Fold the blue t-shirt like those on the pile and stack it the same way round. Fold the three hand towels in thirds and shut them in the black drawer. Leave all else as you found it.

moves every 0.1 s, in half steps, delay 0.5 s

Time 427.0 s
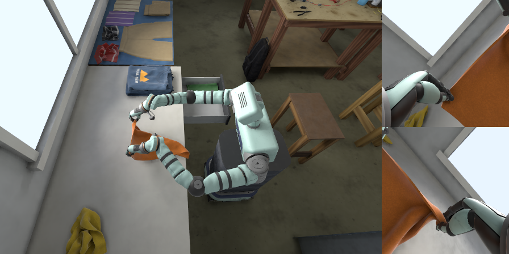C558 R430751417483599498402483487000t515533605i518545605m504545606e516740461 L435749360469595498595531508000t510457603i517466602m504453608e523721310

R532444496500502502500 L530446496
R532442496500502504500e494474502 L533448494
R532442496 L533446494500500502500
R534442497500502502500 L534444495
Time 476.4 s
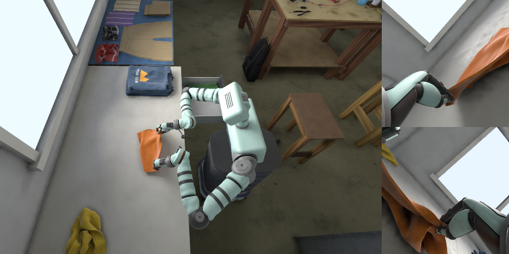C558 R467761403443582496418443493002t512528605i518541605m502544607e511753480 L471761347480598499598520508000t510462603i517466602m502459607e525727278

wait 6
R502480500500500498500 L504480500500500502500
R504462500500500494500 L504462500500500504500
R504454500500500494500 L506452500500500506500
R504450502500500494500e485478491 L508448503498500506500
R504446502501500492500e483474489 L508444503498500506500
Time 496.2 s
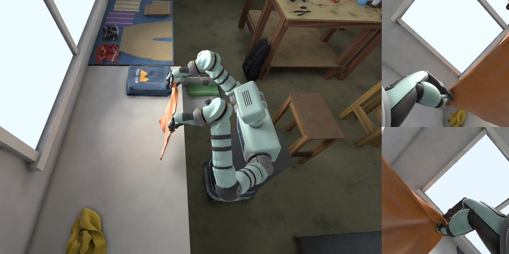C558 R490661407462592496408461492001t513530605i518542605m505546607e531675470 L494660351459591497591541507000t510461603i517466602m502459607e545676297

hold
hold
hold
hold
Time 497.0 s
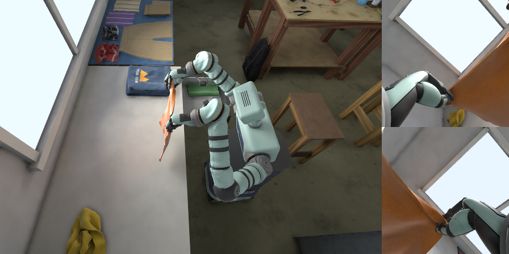C558 R487663407463593496408463492001t513530605i518542605m505546607e531675470 L491661350460592497591540507000t510461603i517466602m502459607e545676297

hold
hold
hold
hold
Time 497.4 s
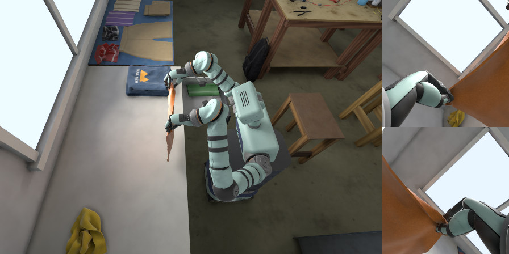C558 R487663407463593496408463492001t513530605i518542605m505546607e531675470 L491661350460591497591540507000t510461603i517466602m502459607e545676297

R524496504 L524496504500500498500
R544498507500500498500 L544496505
R554498508 L554494504500500496500
R556496506500500498500 L556496504
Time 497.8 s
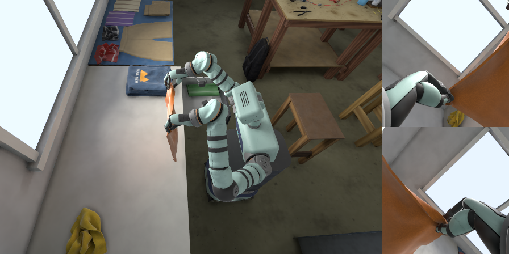C558 R486663407463593496408463492001t513530605i518542605m505546607e531675470 L490661350460592497591540507000t510461603i517466602m502459607e545676297

R552496506 L554500504500500496500
R550496506500500496500 L552502502500500494500
R550498506 L552502502500500494500
R554498506502500496500 L554502502500500494500
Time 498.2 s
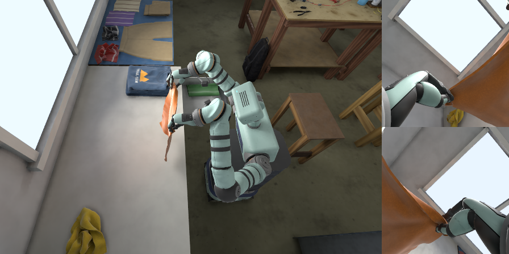C558 R491663408463593496407463492001t513530605i518542605m505546607e533673472 L495661351461592497592539507000t510461603i517466602m502459607e548674295

R558504504503500492500 L556506504501500492500
R558512502501500490500e521486508 L558510504501500488500
R554524502501500488500e515492509 L556522504501500486500
R546536502501500486500 L548532504501500486500
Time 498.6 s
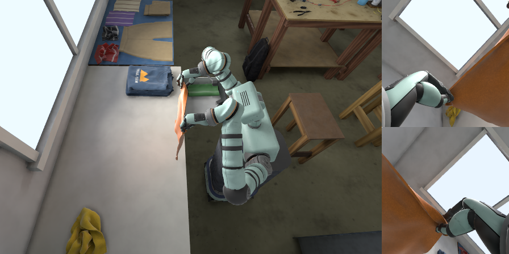C558 R502663409464593497407464492001t513530605i518542605m505546607e539669476 L506662352463593498593537508000t510461603i517466602m502459607e554670293

R528542502501500486500 L528540502501500488500e501508490
R510548501501500490500 L510548501501500490500
R500556502501500492500 L498558500501500492500
R500562502500500494500 L498564500500500494500
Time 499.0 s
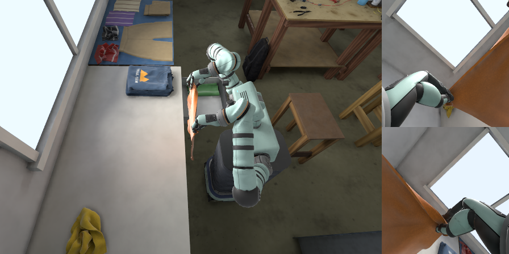C558 R515666410469595498405469492001t513530605i518542605m505546607e546664479 L520665352470595498595530508000t510461603i517466602m502459607e563666290

R504566500500500494500 L502566502500500494500
R506566500500500494500e477528508 L504566502500500494500
R502562500500500496500 L504562500
R498560500500500496500 L500558500500500496500
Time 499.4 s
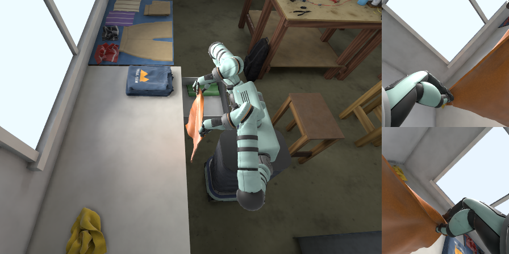C558 R520675410476597498403476492001t513530605i518542605m505546607e546665482 L525674353477597499597523508000t510461603i517466602m502459607e563667287

R488554499500500498500 L490554499500500498500
R478548498500500502500 L478548498500500502500e472534494
R464544497500500504500 L462544499500500504500
R450542496500500504500 L448542498500500504500
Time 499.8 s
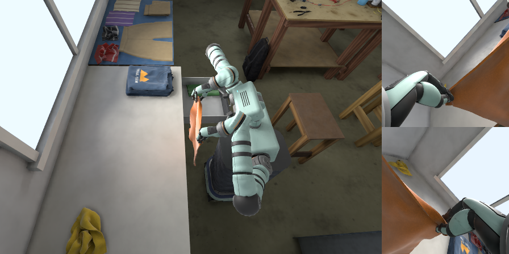C558 R520690410481598499402481492001t513530605i518542605m505545607e543670485 L525689353481598499598519508000t510461603i517466602m502459607e561672284

R440542495500500504500 L438542497500500504500
R436540495500500506500e460560497 L434542495500500506500
R436538495500498506500 L434542495500500506500
R440538495500500506500 L438540495500500506500
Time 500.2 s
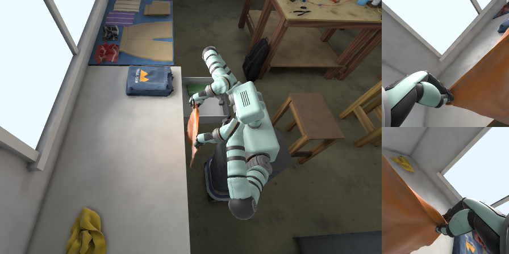C558 R517703410481598499402481492001t513530605i518542605m505545607e539676486 L522702353481598499598519508000t510461603i517466602m502459607e558678282

R442538498 L442538496
R444538498498500504500 L446536496500500504500
R446536496 L444536496500500504500e476554500
R446534494500500504500 L442536496e476554504
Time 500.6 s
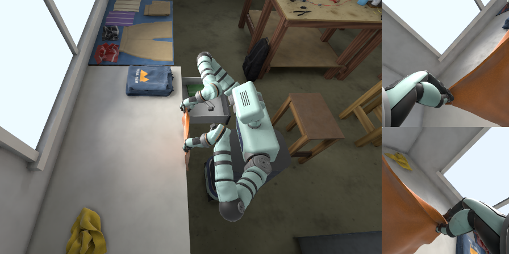C558 R504713409479598499403479492001t513530605i518542605m505546607e531686485 L508712352479598498597521508000t510461603i517466602m502459607e550687282

R444534494 L444534494500500504500e480550504
R444534496 L446532494
R444532498500500504500 L444532494
R444530498 L444530496500500504500
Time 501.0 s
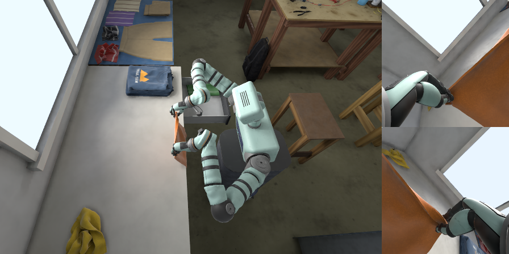C558 R491722408476597498403476492001t513530605i518542605m505546607e526697485 L495721351476597498597524508000t510461603i517466602m502459607e545697282

R446530496 L444530496
R446528496500498504500 L444530496
R446528496 L444528498502500504500
R446530496 L444528498
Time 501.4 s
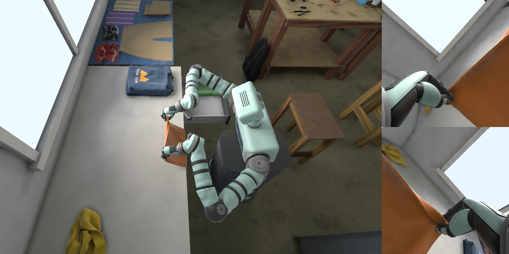C558 R478730407476597498403475492001t513530605i518542605m505546607e522707483 L482730350475597498596525508000t510461603i517466602m502459607e540707283

R446530496500500504500 L446526496500500504500
R446528496 L446524494
R444526498498500504500 L446526494500502504500
R444526496498500504500 L448526494
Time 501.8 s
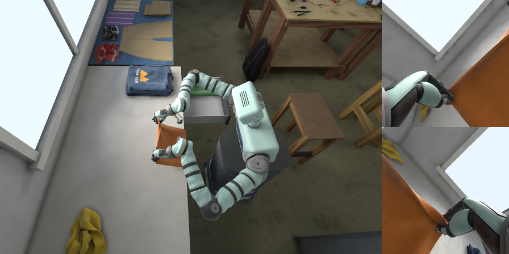C558 R464739406474596498404474492001t513530605i518542605m505546607e519716479 L467738349474597498596526508000t510461603i517466602m502459607e536716287

R444524496500500504500 L448524494500500504500
R446522496 L448522494
R448522496500500504500 L450520494500500504500
R450520496 L452518496
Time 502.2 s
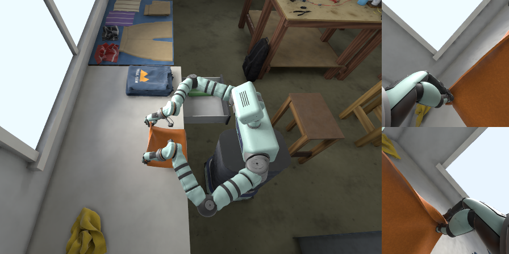C558 R453745405473596498404473492001t513530605i518542605m505546607e517721476 L456744348473596498596527508000t510461603i517466602m502459607e534720290

R450516496500500504500 L452516496500500504500
R450514496 L452514496
R454512496498500506500 L452512498500500504500e483502543
R456508497 L454510498500500506500e482500547
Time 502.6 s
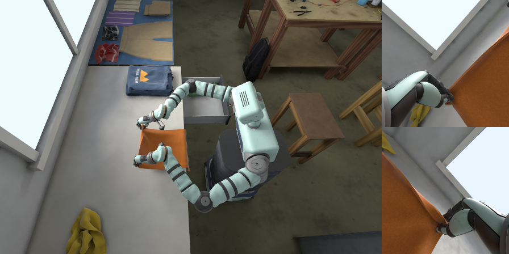C558 R440752404472596498404472492001t513530605i518542605m505546607e515725470 L444751346472596498596529508000t510461603i517466602m502459607e531725295

R454506496500500504500 L454508498e484504551
R456506495500500504500 L454508498502500506500e484504557
R458506495500500506500 L456510497
R462500495 L462504497500498504500
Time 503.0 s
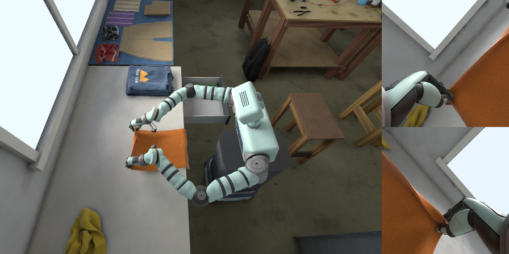C558 R428757403470596498405470492001t513530605i518542605m505546607e514728462 L433756345470595498595530507000t510461603i517466602m502459607e527728302

R480496498 L480500498
hold
hold
L504492500500500502500
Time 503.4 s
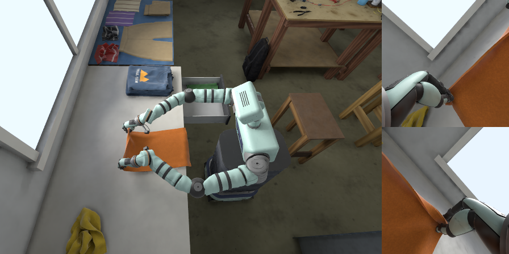C558 R416761402468595497406468492001t513530605i518542606m505546607e513728448 L421760345468595498594532507000t510461603i517466602m502459607e523728315

hold
hold
L506496500
hold
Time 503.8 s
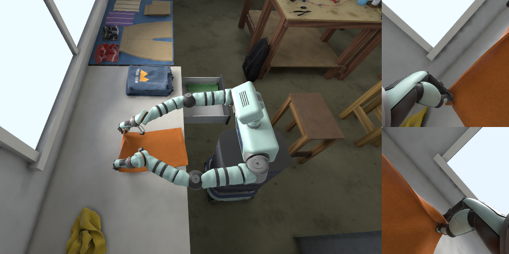C558 R412762402467594497406467492001t513530605i518542606m505546607e513727443 L416761344467594498594533508000t510461603i517466602m502459607e522727319

hold
R510494503
hold
hold
hold
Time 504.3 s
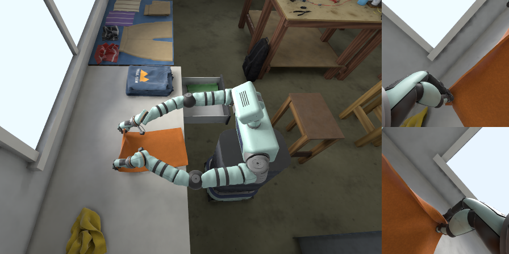C558 R412761402467594497406466492001t513530605i518542606m505546607e513727443 L416761345466594498594534508000t510461603i517466602m502459607e522727320

hold
B508500500
B521501500
B531501500
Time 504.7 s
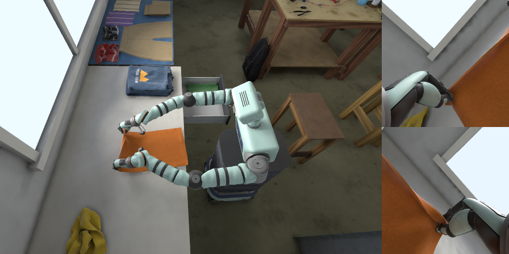C558 R412761402466594497406466492001t513530605i518542606m505546607e513727444 L416761344466594498594534508000t510461603i517466602m502459607e522727319

B535501500
B532501500
B521500499
hold
hold
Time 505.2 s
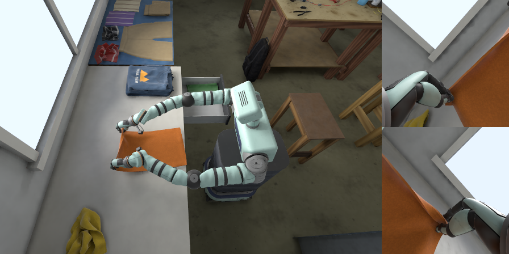C558 R408760401466594497406466492001t513530605i518542606m505546607e509727443 L411759344466594498594535508000t510461603i517466602m502459607e518727319

hold
hold
R500508500 L498508500
R500502500
